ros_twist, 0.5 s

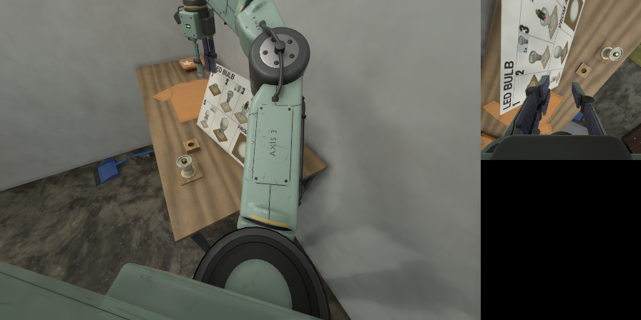R 769 265 312, 0 0 -100, -94 33 0, 40. Base. Camera 230 17 542, 61 14 -78, 23 -97 0

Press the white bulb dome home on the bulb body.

twist: {linear: {x: 0.011, y: -0.047, z: 0.000}, angular: {x: -0.02, y: 0.00, z: 0.16}}
gripper: {position: 0.050}
cmd_vel: {linear: {x: 0.000, y: 0.001}, angular: {z: 0.000}}
